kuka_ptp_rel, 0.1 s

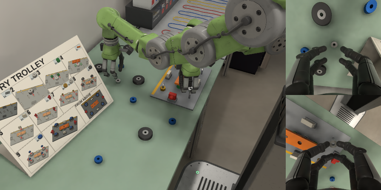R joints -37 -44 48 103 129 135 44, 270 -60 67, 0 0 -100, -53 85 0, 16, tips 18 -16 146, 18 16 146, -18 6 143, -18 -6 143. L joints -24 42 2 49 143 113 84, 592 -32 56, 0 0 -100, -13 99 0, 34, tips 18 25 147, 18 -25 146, -18 -25 146, -18 24 146. Torso joints 817. Base. Camera 84 725 785, 31 -65 -69, -90 -44 0

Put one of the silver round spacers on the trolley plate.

R: PTP_REL {A1 0.10, A2 0.02, A3 -0.21, A4 0.05, A5 0.18, A6 -0.26, A7 0.08}
R: GRIP(1.0)
L: GRIP(34.3)
